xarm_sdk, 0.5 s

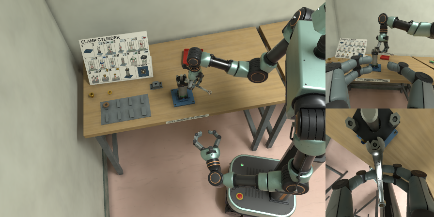R 516 -213 1023, -2 0 -100, -43 -90 1, 9, tips 0 -14 130, 12 11 131, -12 12 130. L 422 95 1081, 37 -92 11, -93 -37 0, 29, tips 0 24 129, 12 -23 131, -12 -23 131. Base. Camera 371 761 2317, 19 -52 -84, -97 -21 -9
right.set_servo_cartesian([515.9, -213.2, 1023.3, 179.7, 1.0, -25.4])
right.set_gripper_position(58)
right.move_thumb(0.0, -14.1, 129.5)
right.move_index(11.5, 11.5, 130.9)
right.move_middle(-11.5, 11.5, 130.0)
left.set_servo_cartesian([421.8, 95.0, 1080.5, 0.8, -83.9, 110.9])
left.set_gripper_position(197)
left.move_thumb(0.0, 23.5, 129.2)
left.move_index(11.5, -23.0, 130.6)
left.move_middle(-11.5, -22.7, 130.5)
base.move(0.0, 0.0, 0.0)

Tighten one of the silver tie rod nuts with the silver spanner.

right.set_servo_cartesian([518.7, -206.8, 1022.0, 180.0, 1.2, -32.6])
right.set_gripper_position(0)
right.move_thumb(0.0, -5.6, 124.3)
right.move_index(11.5, 2.9, 126.8)
right.move_middle(-11.5, 4.3, 126.2)
left.set_servo_cartesian([421.9, 94.8, 1080.5, 0.4, -83.9, 111.3])
left.set_gripper_position(195)
left.move_thumb(0.0, 23.6, 129.2)
left.move_index(11.5, -22.4, 130.8)
left.move_middle(-11.5, -22.6, 130.1)
base.move(0.2, 0.0, 0.0)
